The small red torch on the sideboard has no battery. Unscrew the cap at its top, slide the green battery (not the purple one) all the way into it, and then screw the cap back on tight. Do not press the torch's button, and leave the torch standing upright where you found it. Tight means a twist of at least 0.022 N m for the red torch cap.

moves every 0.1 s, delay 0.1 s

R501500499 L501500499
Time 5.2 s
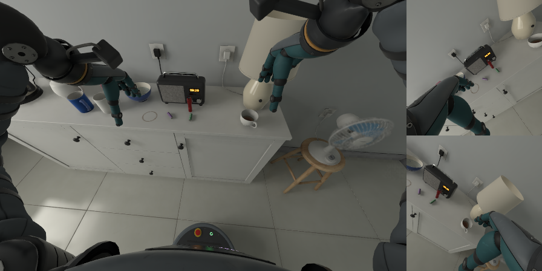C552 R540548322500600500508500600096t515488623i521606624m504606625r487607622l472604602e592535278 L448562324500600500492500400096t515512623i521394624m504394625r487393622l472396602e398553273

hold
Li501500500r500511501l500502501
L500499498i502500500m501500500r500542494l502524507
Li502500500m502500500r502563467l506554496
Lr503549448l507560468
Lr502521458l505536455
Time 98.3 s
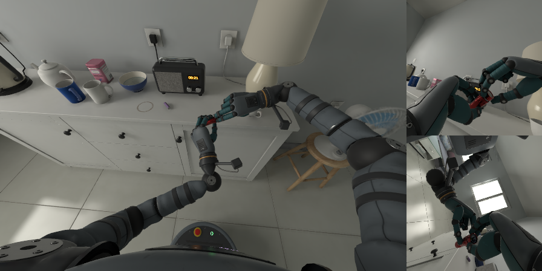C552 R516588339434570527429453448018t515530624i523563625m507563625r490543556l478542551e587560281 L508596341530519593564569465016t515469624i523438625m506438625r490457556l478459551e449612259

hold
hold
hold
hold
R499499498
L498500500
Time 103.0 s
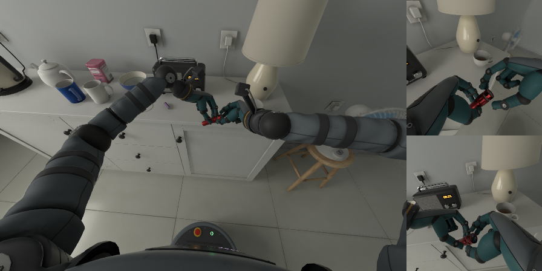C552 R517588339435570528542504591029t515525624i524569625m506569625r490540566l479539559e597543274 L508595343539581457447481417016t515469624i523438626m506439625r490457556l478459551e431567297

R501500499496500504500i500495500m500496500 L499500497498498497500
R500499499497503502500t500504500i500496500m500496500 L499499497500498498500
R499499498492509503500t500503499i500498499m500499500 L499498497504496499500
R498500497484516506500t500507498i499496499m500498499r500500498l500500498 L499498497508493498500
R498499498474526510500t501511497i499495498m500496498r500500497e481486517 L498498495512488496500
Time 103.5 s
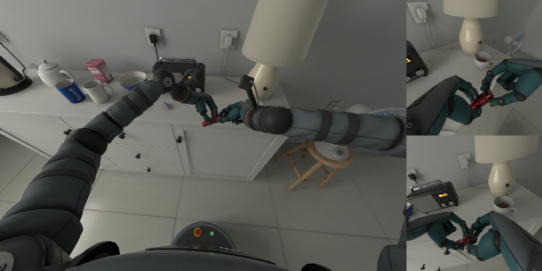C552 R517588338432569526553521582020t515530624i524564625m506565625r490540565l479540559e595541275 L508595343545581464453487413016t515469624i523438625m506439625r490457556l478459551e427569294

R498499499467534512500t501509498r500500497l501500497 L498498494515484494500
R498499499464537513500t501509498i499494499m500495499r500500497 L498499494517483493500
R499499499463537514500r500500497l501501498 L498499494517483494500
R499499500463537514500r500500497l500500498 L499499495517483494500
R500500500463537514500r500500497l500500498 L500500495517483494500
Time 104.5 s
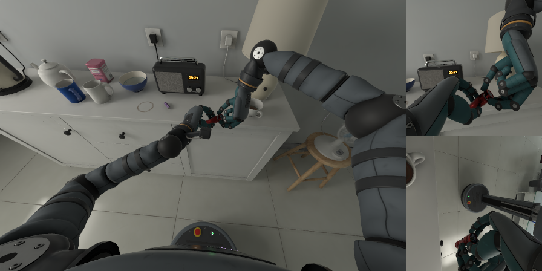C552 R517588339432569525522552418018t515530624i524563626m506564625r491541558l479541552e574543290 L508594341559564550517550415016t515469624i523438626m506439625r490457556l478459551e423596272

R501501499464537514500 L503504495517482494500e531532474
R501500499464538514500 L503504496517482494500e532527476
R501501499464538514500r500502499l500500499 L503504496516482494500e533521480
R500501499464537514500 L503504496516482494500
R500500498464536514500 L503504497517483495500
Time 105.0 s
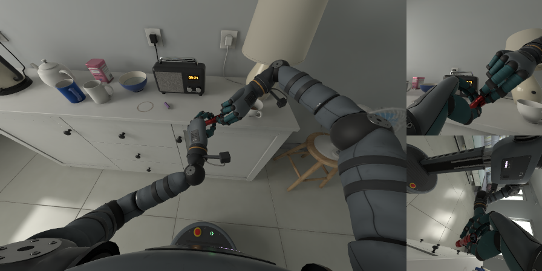C552 R517588339432569525451484414018t515530624i524563626m506564625r490543556l478542551e578554289 L508595341542536583549568445016t515469624i523438626m506439625r490457556l478459551e440610260

R500500498469531512500 L502503497515485496500
R499500498477524509500t501507498i500496499m500497499 L501502498511488496500
R499500499486515505500t500502500i500499500m500499500 L500502499507493497500
R499499499493508503500t500499500i500501500m500501500 L499500500503497499500
R498499498498502501500t500499500i500502500m500501500
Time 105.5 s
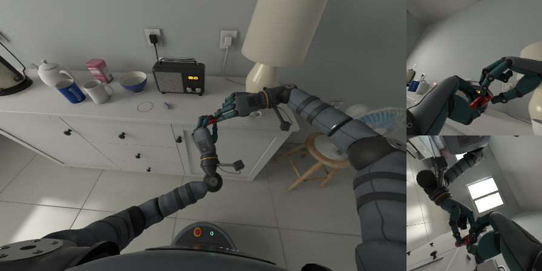C552 R517588339432569525429448452020t515529624i524564626m506565625r490543556l478542551e587560281 L508596341528518594561573468016t515469624i523438626m506439625r490457556l478459551e450612259

R499500498503497499500t500499500i500502500m500502500 L499499499499501501500
R499499499512488496500t500498500i500503500m500503500 L499498499495505502500
R499499499522479492500t500494500i500507500m500506500r500499501l500499501 L498497500490509503500
R498499499530471488500t500494500r500499502 L497497501486513505500
R498499499535465486500r500498506l500499504e469477521 L497496501484516506500e471492508
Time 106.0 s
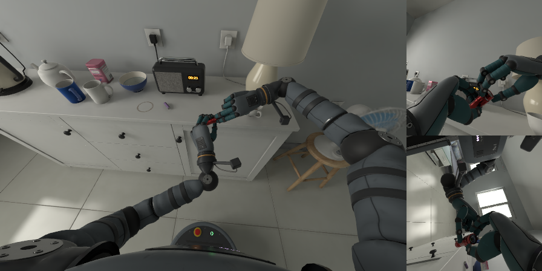C552 R517588340432569526444474422032t515523624i524571626m506571625r490542557l478541551e580556287 L508596341538533587552570451016t515469624i523438626m506439625r490457556l478459551e443611258

R499499499536462486500r500499504l501499503 L497495501484518506500e469487514
R499499499536462486500r500497504l501499506 L497496502484518506500e470483519
R499499498537463485500r500498503 L497497502484517506500e471479524
R499499498537463486500r500499503l501500504 L498497502483517507500
R499499498537463486500m500501500l500500502 L499497502483518507500
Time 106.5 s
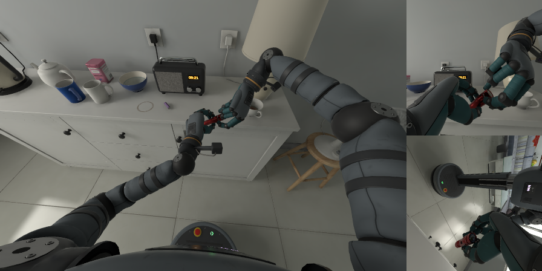C552 R517588339432569525512545411035t515522624i524572626m506571625r490539563l479539558e573544291 L508595341556561556522554419016t515469624i523438626m506439625r490457556l478459551e427601269

R499499498537463486500r500500502 L499497503483518506500
R499499498537463486500r500501501 L499497504482517506500
R500499498536463486500r500501501 L500497503482517507500
R500499497536463486500r500501501 L501498503483517507500
R500499497537463486500e519493487 L502498503483517506500
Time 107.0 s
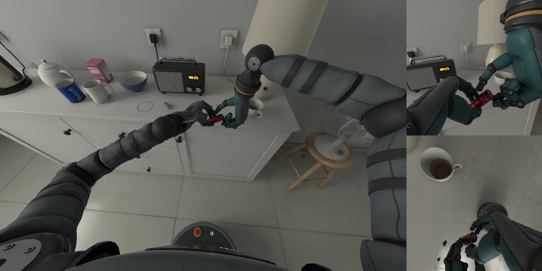C552 R516588339432569525569572488036t515522624i524572626m506572625r490540565l478539559e581537286 L508594342558580514487526404016t515469624i523438626m506439625r490457556l478459551e418581283

R500500497537463486500 L502499503482517506500
R500500498537463486500 L502499502482517506500
R501500499537463486500 L502500502483517506500
R501500499536464486500t500502500i500498499m500498500 L503501502484517506500
R501500499530469489500t500503499i500497499m500499500 L503501502486515505500
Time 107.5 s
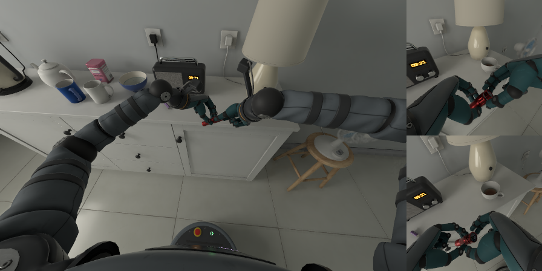C552 R516588339432569525558528577035t515522624i524571625m506572625r490540566l478539559e593540277 L508595343546583469456491411016t515469624i523438626m506439625r490457556l478459551e425570294

R501500500523476492500t500508498i499495499m500497499r500500498l501500498 L502501501489511504500
R501500500514487495500t500501500i500501500m501500500r499500500l501500500 L500500499494506502500
Rt500503500i499500500m500498500r500500499l500500499
Rt500497501i500502501m500500501r500500501l500500501
Rt500501500i500499500m500499500
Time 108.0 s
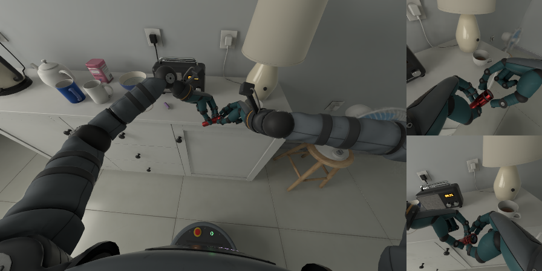C552 R517588339432569525540505592028t515527624i523570625m506570625r490540565l479539559e598543272 L508595343539581456447480417016t515469624i523438626m506439625r490457556l478459551e431567297

Rt500497500i501500500m500500501
Rt500498500
R500499500
R500499501t500499501
R500499500m500500499
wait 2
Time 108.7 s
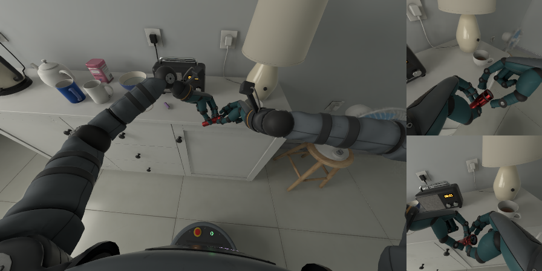C552 R517588339432569525540506591031t515524625i524570625m506570625r490540566l479539559e598543273 L508595343539581456447481417016t515469624i523438626m506439625r490457556l478459551e431567297

R500500498499501500500t500506499i500496500m500496500 L500499499499499499500
R500499497498502500500 L499499500499499498500
R500499498498502501500t500505500i500496500m500496500 L499499499500499498500
R499500498497503501500t500503500i500496500m500496500 L499499498501498498500
R499500498492509503500i499499500m500499500e493493507 L500499497504495498500
R498499498484516506500t501506498i499498499m500498499r500500498l500500498 L499498497508492498500
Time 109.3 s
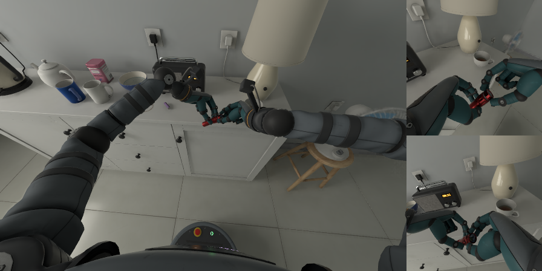C552 R517588339432569526545511589021t515529624i524565625m506564625r490540566l479539559e596542274 L508595343543580458450482415016t515469624i523438626m506439625r490457556l478459551e428569295

R498499498474526510500t501510497i499497499m500496498r500500497 L498498495512488496500
R498499498467534513500t501508498i499496499r500500497l501500497 L498498494515485494500
R498499499464537513500t501508498i499494499m500495499r500500497 L498499494516484494500
R499499500463537513500r500500497l501501498 L499499495517483494500
R500499500463537514500t501509498r500500497l500500498 L499499495517483494500
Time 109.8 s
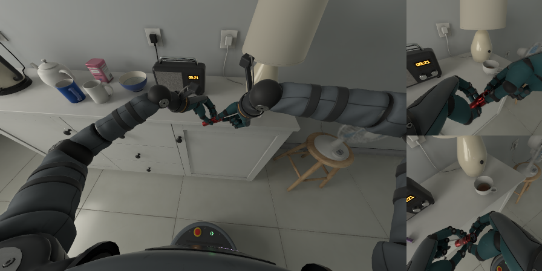C552 R517587339433569526574560532018t515531624i523564625m507564625r490540562l479539556e585536283 L508594342556582492473509404016t515469624i523438626m506439625r490457556l478459551e418575287

R500500500463537515500r500500497l500500498 L499500495517483494500
R500500500463537514500 L500501495517483493500
R501501499463537514500r500501497l500501498 L500501495517483493500
R501501499464538514500 L500502495517483494500
R501501500464538514500 L501502495517482494500e522535476
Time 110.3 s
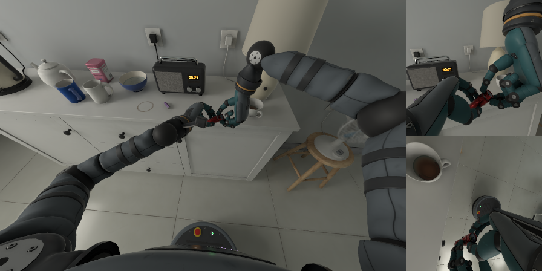C552 R517587339432569525543565437018t515531624i523564625m507564625r490541558l478540553e575541290 L508594341561570537507541409016t515469624i523438626m506439625r490457556l478459551e421593275

R501501500464537514500m499495498r500501499l500501498 L502502495517482494500e526533475
R501501499464537514500 L502503495517482494500e530531475
R501501499464537514500 L502503496517482494500e532527476
R501501499464538514500r499502499 L502503496518482495500e533521480
R501500498464538514500 L503503496517482495500e533515485
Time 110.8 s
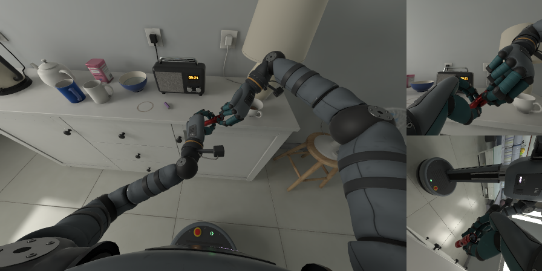C552 R517588340432569525470506405018t515531624i523564625m506563625r490542556l478542551e575551290 L508595341549546574540564434016t515469624i523438626m506439625r490457556l478459551e437608262

R500500498465537514500 L503502497517483494500
R500500498470531512500 L502502498515485495500
R499500498476524509500t500507498i500497499m500497499 L501502499511489496500
R499500498485515506500t500502500i500499500m500499500 L499501499507493498500
R499500498494507503500t500499500i500501500m500501500 L498500500503496499500
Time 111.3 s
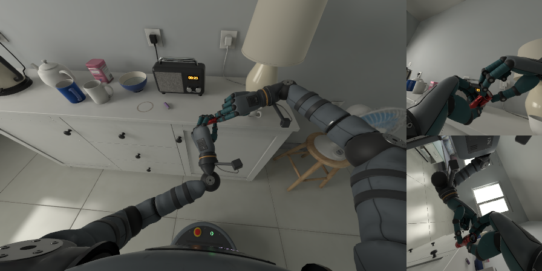C552 R517588339433569525430451448019t515530624i524564625m506563625r490543556l478542551e587559282 L508596341529520593560572466016t515469624i523438626m506438625r490457556l478459551e449612259

Ri500502500m500501500 L499499500
R499499499503497499500t501499500i500502500m500502500 L499498500499501500500
R499499499512488496500t501498500i500503500m500503500 L498498500495505502500
R498499499521479492500t500494500i500506500m500506500r500499501l500499501 L497497500490510504500t504478492i499512496m499509497
R498499499529471488500t500494500m500506500r500499502 L497496500487514505500
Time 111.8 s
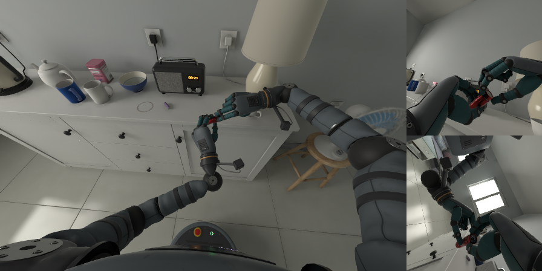C552 R517588339432569526434457438025t515527624i524567625m506567625r490543556l478542551e583558285 L508596341532524592558572461016t515469624i523438626m506439625r490457556l478459551e446611259

R499499499534465486500r500498506l500499504 L497496500485516506500
R499499499536463486500r500499504e473475516 L497496501484517507500e471488514
R499499498537462486500m501500500r500499507l501499506 L497496502483517506500e470483521
R499499498537462485500 L498496502483517506500
R499499498537463485500r500499503l501499504 L499497502483518507500
